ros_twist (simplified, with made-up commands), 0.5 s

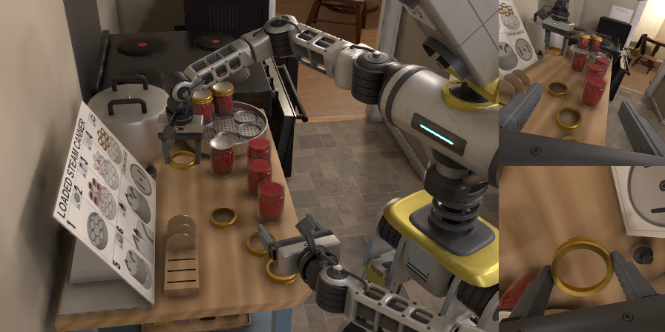R 345 -566 80, 2 -1 -100, 84 -54 2, 69. L 341 -124 178, -24 -95 -18, -97 25 0, 94. Base. Camera 840 491 891, -45 -67 -59, -83 55 1

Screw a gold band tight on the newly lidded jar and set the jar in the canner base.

right_twist: {linear: {x: -0.082, y: 0.009, z: 0.094}, angular: {x: -0.13, y: -0.07, z: 1.94}}
right_gripper: {position: 0.058}
left_twist: {linear: {x: 0.000, y: 0.000, z: 0.000}, angular: {x: 0.00, y: 0.00, z: 0.00}}
left_gripper: {position: 0.094}
cmd_vel: {linear: {x: 0.000, y: 0.000}, angular: {z: 0.000}}
